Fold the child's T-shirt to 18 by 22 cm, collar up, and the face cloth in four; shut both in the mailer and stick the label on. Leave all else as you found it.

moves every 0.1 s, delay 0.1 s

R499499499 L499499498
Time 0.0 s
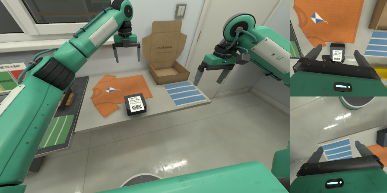C542 R570564348499600500401499486110e640549301 L473556392500600500599500514110e419539326

R499497499 L499497499
R499492499e499494501 L499492499e502493500
R499485499e500486501 L499486498e502487500
R499480498e499482501 L499480498e502482500
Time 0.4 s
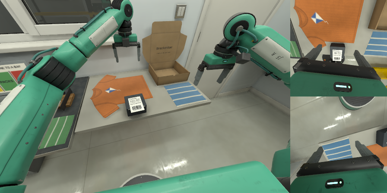C542 R570564348499600500401499486110e640550301 L473555392500600499599500514110e419540326

R499475498e498480502 L499475498e504478500
R499475499e498480503 L499474499e504477500
R499476499e499480502 L499477499e503478500
R499478499e499479501 L499479499e502479500
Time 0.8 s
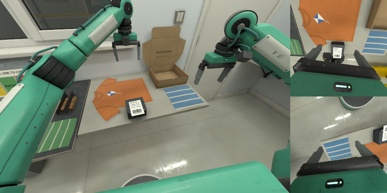C542 R570562348499600500401499486110e640550301 L473554392500600499599500514110e420539326

R499478499e499480501 L499479498e502480500
R499480498e499482501 L499480498e502482501
R499479498e499480501 L499478498e503480501
R499478499e500479501 L499478499e503479500
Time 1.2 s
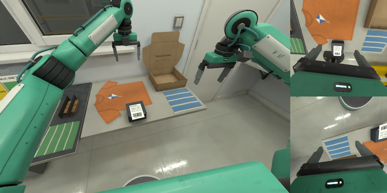C542 R570562347499600500401499486110e640550301 L473554392500600499599500514110e420539326

R499479499e499480501 L499479498e502479500
R499480499e499482501 L499481498e502481500
R499481499e499483501 L499482499e502483501
R499479498e499481501 L499479499e503481501
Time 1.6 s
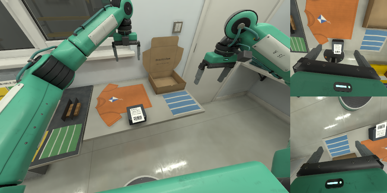C542 R570562348499600500401499486110e640549301 L473554391500600499599500514110e419538326

R499479498e500479500 L499479498e502479501
R499483498e501480499 L499483498e500482501
R499490499e500488500 L499490498e500489500
hold
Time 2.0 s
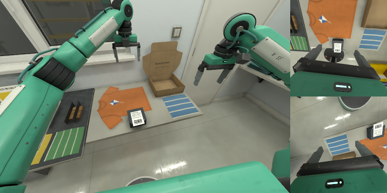C542 R570564347499600500401499486110e640550301 L473556392500600500599500514110e419540326

hold
hold
hold
hold
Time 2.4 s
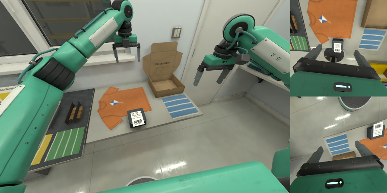C542 R570564348499600500401499486110e640550300 L473556391500600499599500514110e419539326

R499498498 B501500500
B507500502
B517500505
B526500507
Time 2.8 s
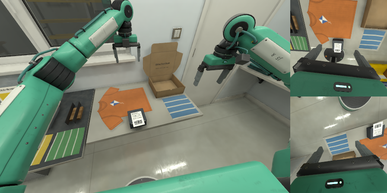C542 R570564348499600500401499486110e640550301 L473555392500600500599500514110e419539327

B534500510
B541501512
B547501513
B551501514
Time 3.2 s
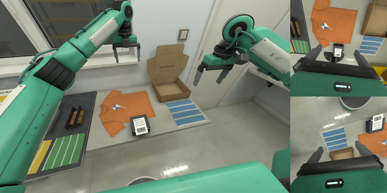C542 R570564348499600500401499486110e641550298 L473556392500600499599500514110e420539324

B552500515
B552500515
B550501514
B546501513
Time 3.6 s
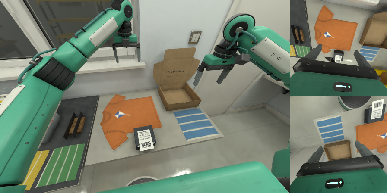C542 R570564348499600500401499486110e641550297 L473556391500600499599500514110e420539324

B541501512
B534500510
B525500507
B515500504
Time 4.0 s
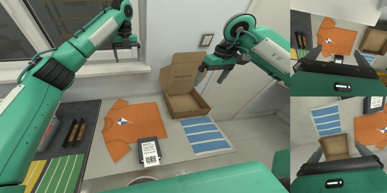C543 R570564347500600500401500486110e641549298 L473556391500600499599500514110e420539324

hold
hold
hold
hold
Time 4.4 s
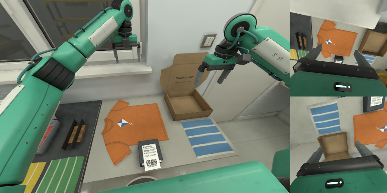C542 R570564347499600500401499486110e641549300 L473555391500600500599500514110e419539326

hold
hold
hold
hold
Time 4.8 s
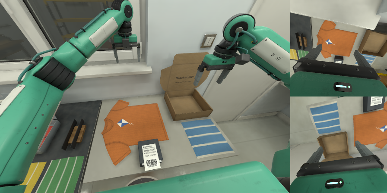C542 R570564348499600500401499486110e640550300 L473556391500600499599500514110e419539326

hold
hold
R493503503500503500460e497497504 L494505496500503500460e493501499
R487508507500507500460e494493507 L488511493500507500460e482501497
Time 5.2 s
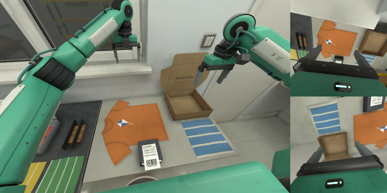C542 R570564348499600500401499486110e640550301 L473556391500600499599500513109e419539326

R483510508500509500460e493492509 L483515492500509500460e477501495
R481511509500510500466e492492510 L483516492500510500472e477501494
R481512510500511500500e490496513 L483517491500511500500e477501494
R481513510501511500500e488500515 L483518490500511499500e475500493
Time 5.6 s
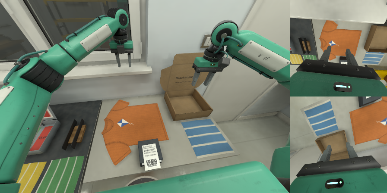C542 R563569352500600499400500500050e638546304 L467563389500600500600500499050e409539324

R480515511501512500500 L482520490500512499500e474498491
R479516512500513500500 L480520490500513500500e476500491
R478516512500513500500 L480521490499513500500e479507492
R478517512501514500500 L480523489499514500500
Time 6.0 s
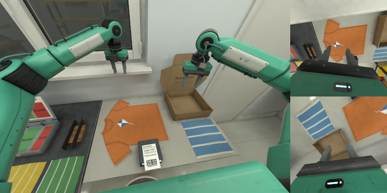C542 R555576358500600499402500519050e633547310 L459572385500600500598500481050e397539320

R478518512501515500500 L480524489500515500500
R478518513500515500500 L480524489500515500500
R478519512500515500500 L480525489500515500500
R478521512501516500500 L480525490500516500500
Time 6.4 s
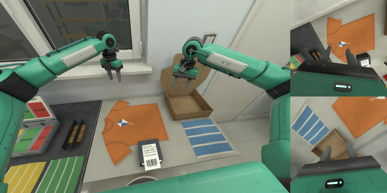C542 R546584364500600499408500540050e626548318 L451582381500600500591500460050e388545317

R479521512501516500500 L480525490500516500500
R480521512501516500500e483505514 L481525490500516499500
R480522511501517500500 L482526490500517500500
R481522511500518500500 L483526491500517500500
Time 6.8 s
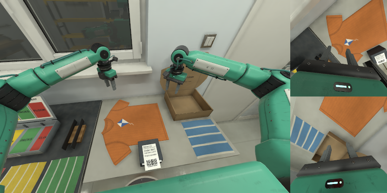C542 R537595370500600500421500561050e619552324 L442594377500600500579500438050e379552312

R483523510500517500500 L484526491500517500500
R484523510501517500500 L485526492500518500500
R486523509501517500500 L487526492500518500500
R488523508501518500500 L488526493500517500500e492510493
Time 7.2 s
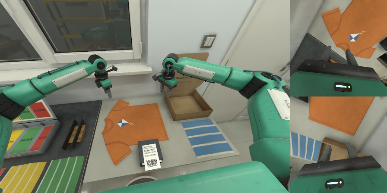C542 R529605375501600500440501580050e612556329 L435606374500600500559500420050e372558307

R489523508501518501500 L489526494500517500500
R491523507500517501500 L490525495500518500500
R492523506500517500500 L492525495500518500500e496518494
R494524505501517500500 L493524495500517500500
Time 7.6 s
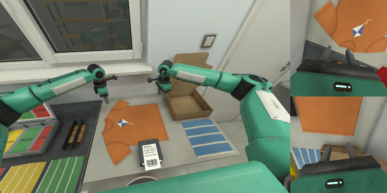C542 R525616378500600499463501593050e607560332 L431618372500600500536500407050e368563304

R496523504501517500500 L494524496500516500500
R498523503500515500500e493517502 L496524497500514500500
R499522503500509500500 L497523498500509500500
R500522502 L497522498
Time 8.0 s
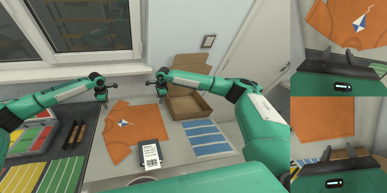C542 R523626381500600499486501599050e605566333 L429629371500600499514499401050e367569302

R500521501 L498520498
R499521501 L498520498
R499520502 L499519498
R500520501 L499518498
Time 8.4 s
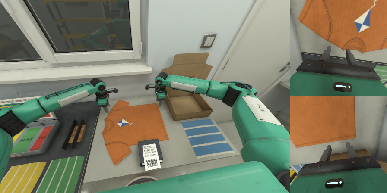C542 R523636382500600499487501599050e603571333 L428638370500600499513499401050e367574301

R500519501 L499517499
R500519501 L499517499e503505501
R500518500 L499515498
R501516500 L499514499
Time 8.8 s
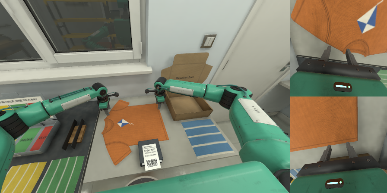C542 R523645383500600499487501599050e602575333 L427646370500600499513499401050e368577300

R501515500 L500513499
R500514500 L500512499
R500513499 L500511499
R500511499 L500509499
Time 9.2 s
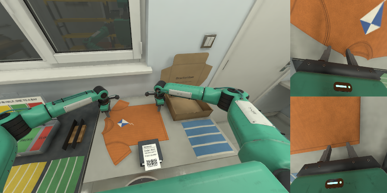C542 R523652383500600499487501599050e601578333 L427652370500600499513499401050e368580300

R500506499 L500505499
hold
hold
hold
hold
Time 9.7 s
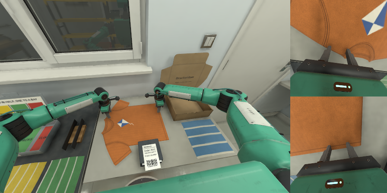C542 R523654383500600500487500599050e600580333 L427655370500600499513500401050e369581300

hold
R500498499 L500498498
hold
R500498498
L501498499
hold
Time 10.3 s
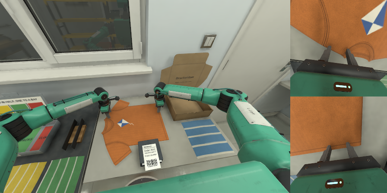C542 R523654383500600500487500599050e600580333 L427654370500600500513500401050e369581300

R500500500 L501500499
R500504500 L502505499
R500509499 L504509500
R500508499 L504508500
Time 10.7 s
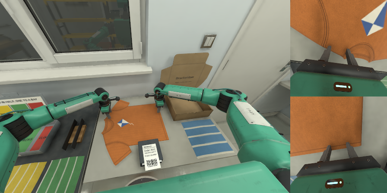C542 R523656383500600500487500599050e600580333 L427656370500600499513499401050e369582300

R501505499 L501505500
R501503499 L500503499
R500503499 L500503499
R500504499
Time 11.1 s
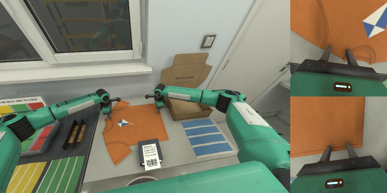C542 R523658383500600500487500599050e600581333 L428658370500600500513500401050e370583301

hold
hold
R501503499
L500503499
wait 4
R500503499500500500492 L500503499500500500493
hold
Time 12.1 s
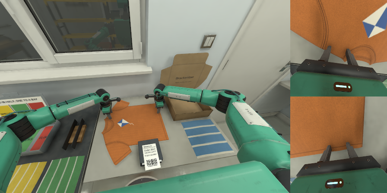C542 R523657383500600500487500599050e599581333 L428658371500600500513500401050e370583301

hold
hold
R501503498500500500496 L500503498500500500496
hold
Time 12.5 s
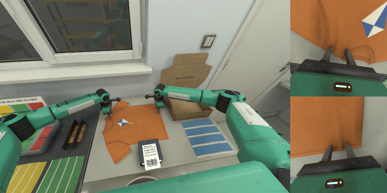C542 R523657383500600500487500599043e599581333 L428658371500600500513500401043e370583301

hold
hold
R501503499500500500495 L500503499500500500494
hold
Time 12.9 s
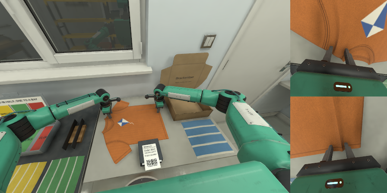C542 R523657383500600500487500599034e600581333 L428658371500600500513500401034e370583301

hold
hold
R501503499499500500494 L499503498500500500495
hold
hold
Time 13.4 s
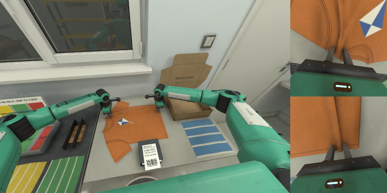C542 R523657383500600500487500599028e599581333 L428658371500600500513500401029e370583301

hold
R501503499500500500495 L500503499500500501495
hold
hold
hold
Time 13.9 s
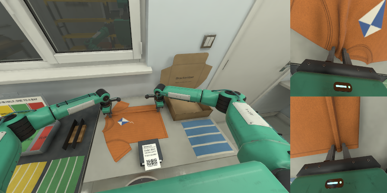C542 R523657383500600500487500599023e600581333 L428658371500600500513500401024e370583301

R500504498500500500495 L499503499500500500494
hold
R501503499
hold
R501503499500500500494 L500503499500500500495
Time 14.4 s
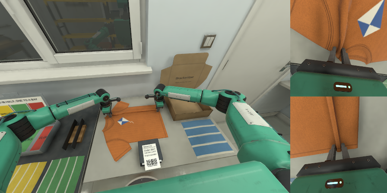C542 R523657383500600500487500599019e600581333 L428658371500600500513500401018e370583301

hold
hold
hold
R500504498499500499496 L499504498500500500496
hold
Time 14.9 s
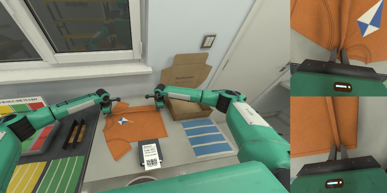C542 R523657383500600500487500599013e600581333 L428658371500600500514500401013e370583301

R501503499500500500500 L499503499
hold
R501503499500500500497 L500503499500500500497
hold
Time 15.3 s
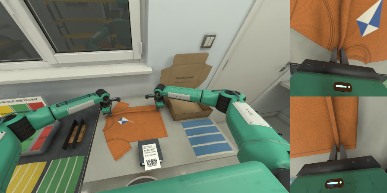C542 R523657383500600500487500599010e599581333 L428658371500600500514500401009e370583301

hold
hold
hold
hold
L499504498
hold
L500503498
hold
R501504498
hold
R501503499
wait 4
L499504498
hold
hold
R501504499 L500503499
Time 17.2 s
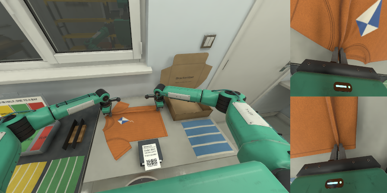C542 R523657383500600500487500599005e599581333 L428658371501600500514500401005e370583301

hold
hold
R501503499 L499504498
hold
L500503498
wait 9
L499504498
hold
hold
R501504499 L500503499
hold
hold
R501503499 L499504498
hold
L500503498
hold
hold
hold
hold
hold
hold
hold
L499504498
hold
hold
L499503499
R501504499
hold
R501503499 L500504498
hold
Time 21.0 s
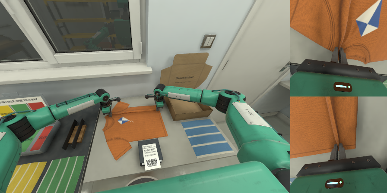C542 R523657383500600500487500599005e599581333 L428658371501600500514500401005e370583301

hold
R501502499 L499503499
R500497500 L499497499501500501500
R500490501501500500500 L499490500
R500482501502500501500 L499483501502500501500
R500477501503500501500 L499478502503500500500
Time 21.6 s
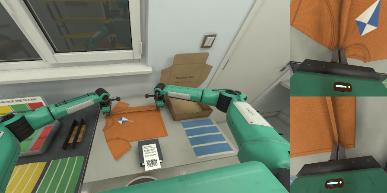C542 R523655383500600501487499599005e600580332 L428655370500600501514501401005e370582300

R500475502503500500500 L499474502503501500500
R500474503503500500500 L499473503503501501500
R499473504503501500500 L499473504504500501500
R500472504504501501500 L499472504504500501500
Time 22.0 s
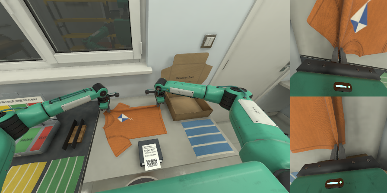C542 R523644385499600506487494599005e602576333 L428644372499600506513506401005e367578300

R500471503504500501500 L499471503503500501500
R500471504503500500500 L499470503503500501500
R499472503503500500500 L499472503503500500500e498485502
R499473503503500500500 L499474503503500500500e498487501
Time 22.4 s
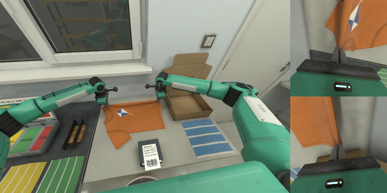C542 R522632387499599511487489599005e604571333 L427632374498599511513511401005e366573300

R500475503503500500500 L499475503503500501500e499490501
R500477503503500501500 L499477502503500501500
R500481502502500501500 L499480502503500501500
R500484502502500500500 L499483502
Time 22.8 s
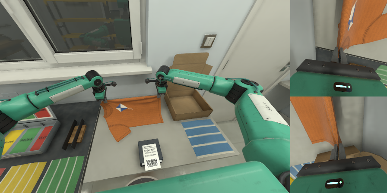C542 R522622388498599515487485598005e605566333 L427622376497599516513516402005e364568300

R500490501 L499490500
L500497499
hold
hold
L500499499
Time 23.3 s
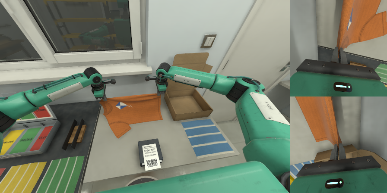C542 R522618389498599516487484598005e605564333 L427619376497599516513517402005e364566300

hold
hold
R500500498
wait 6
R500491501501500500500 L500492501502500500500
R500483502502500500500 L499484502
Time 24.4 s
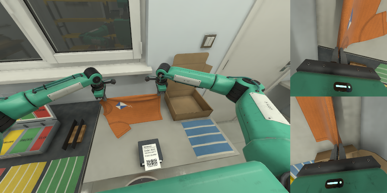C542 R522619389498599516487484598005e605565333 L427619376497599516513517402005e364566300

R499478503503500500500 L499478503502500500500
R499477504503500500500 L499477503503500501500
R499475505503500501500 L499476505503500501500
R499474505504500501500 L499474506503500500500
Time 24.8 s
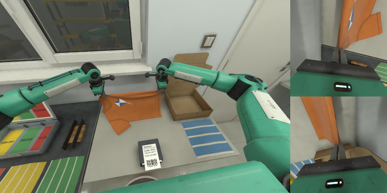C542 R522611391498598520487480597005e605561333 L426611378497598520512520403005e364563300

R498472506504500500500 L499472506504500500500e502487503
R498472507504500500500 L498472506504500501500e502485503
R498471508504500500500e495486502 L497471508504500501500
R498472509504500501500 L498472509504500500500
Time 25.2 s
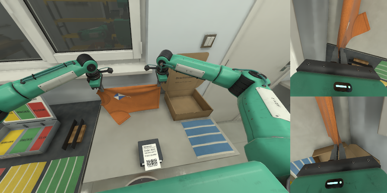C542 R521599394497597525487475596005e604556334 L426599381496597525512525404005e364557300

R498472509504500501500 L498473509504499500500
R498474509504500500500 L498474509504499501500
R497475510504500500500 L498474510505500501500
R497476510504500501500 L498476510505500500500
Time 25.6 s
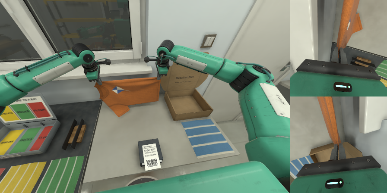C542 R520587398496595531488469594005e603550335 L425588385496595530513531406005e365552301

R498477510504500501500 L498478510504500500500
R498479510504500500500 L498479511503500501500
R498481511 L498480511503500501500
R498482511502500500500 L498482511
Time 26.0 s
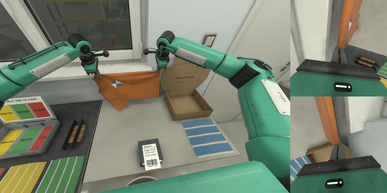C542 R519578403495593536488464592005e600546336 L424578390495593536513536408005e367548303

R498484510503500500500 L498484510502500500500
R498485510 L498485510502500500500
R498487509502500500500 L497487509502500501500
R498489509502500501500 L498489508502500501500
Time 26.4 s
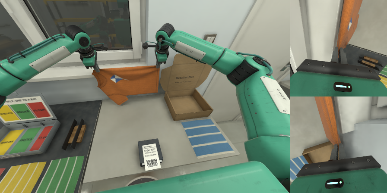C542 R518571408495592538488461591005e597543337 L423571395495592538513539409005e370546304

R499491508502500501500 L498491508502500500500
R499492507502500500500 L499492507502500500500
L499495503
R500497500
